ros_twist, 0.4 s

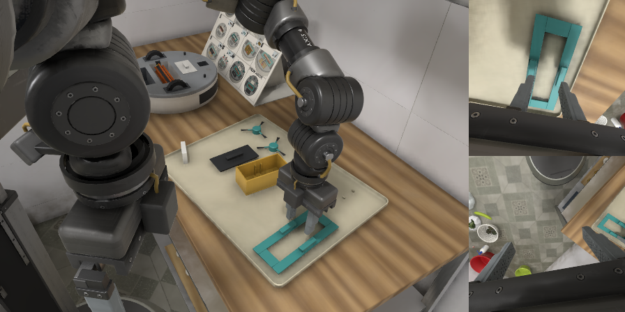R 349 -168 335, 0 0 -100, 0 100 0, 110. L 536 148 70, 0 0 -100, 75 -67 0, 41. Base. Camera 478 -370 668, -12 76 -64, 99 16 0

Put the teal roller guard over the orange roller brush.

right_twist: {linear: {x: 0.000, y: 0.000, z: 0.000}, angular: {x: 0.00, y: 0.00, z: 0.00}}
right_gripper: {position: 0.110}
left_twist: {linear: {x: 0.002, y: 0.000, z: -0.011}, angular: {x: 0.00, y: 0.00, z: 0.00}}
left_gripper: {position: 0.081}
cmd_vel: {linear: {x: 0.000, y: 0.000}, angular: {z: 0.000}}
